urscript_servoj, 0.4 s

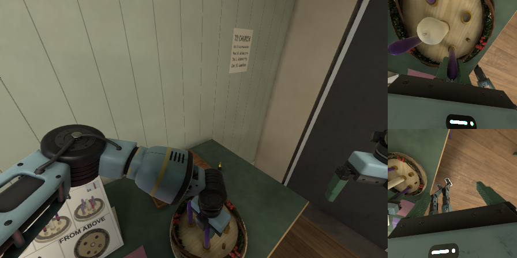R joints 118 80 -90 122 -77 104 -119, 327 -391 352, 0 0 -100, -30 -96 0, 110. L joints 105 2 -114 95 94 -66 48, 369 -47 145, 1 0 -100, -69 -72 0, 21. Torso joints 511. Base. Head 0 29. Camera 113 0 663, 88 0 -48, 0 -100 0
servoj([2.0556, 1.4012, -1.5689, 2.1340, -1.3466, 1.8108, -2.0805]) # right
rq_move(0) # right
servoj([1.8395, 0.0344, -1.9885, 1.6650, 1.6406, -1.1459, 0.8336]) # left
rq_move(206) # left
set_torso([0.511])
set_base([0.000, 0.000, 0.0000])
set_head([0.0004, 0.5008])

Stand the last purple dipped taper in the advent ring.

servoj([2.0562, 1.4015, -1.5683, 2.1350, -1.3460, 1.8112, -2.0796]) # right
servoj([1.8187, 0.0302, -1.9984, 1.6513, 1.6326, -1.1401, 0.8278]) # left
rq_move(255) # left
set_base([0.000, 0.000, -0.0001])
set_head([0.0004, 0.4992])
